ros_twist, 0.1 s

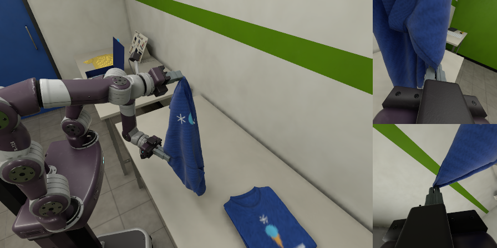R 513 29 697, 81 56 -18, -48 45 -75, 2. L 443 20 317, 73 -66 -20, -67 -74 0, 7. Base. Camera 444 -654 1034, 10 77 -63, 98 -17 -5

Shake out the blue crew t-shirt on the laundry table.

right_twist: {linear: {x: 0.004, y: -0.002, z: -0.003}, angular: {x: 0.05, y: 0.04, z: 0.00}}
right_gripper: {position: 0.001}
left_twist: {linear: {x: -0.011, y: 0.055, z: 0.006}, angular: {x: 0.16, y: -0.06, z: 0.09}}
left_gripper: {position: 0.000}
cmd_vel: {linear: {x: 0.000, y: 0.000}, angular: {z: 0.00}}
